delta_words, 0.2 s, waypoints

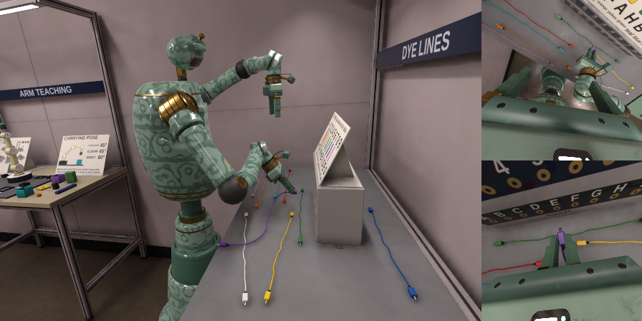R 178 424 978, 60 79 -11, -19 1 -98, 13. L 139 124 1120, 0 100 0, 8 0 -100, 110. Base. Camera 528, -2 28 96, 100 8 0

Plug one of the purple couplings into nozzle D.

R right 25 down 19 away 35 cw 2 close 13 L right 0 tipaway 0 B500500500
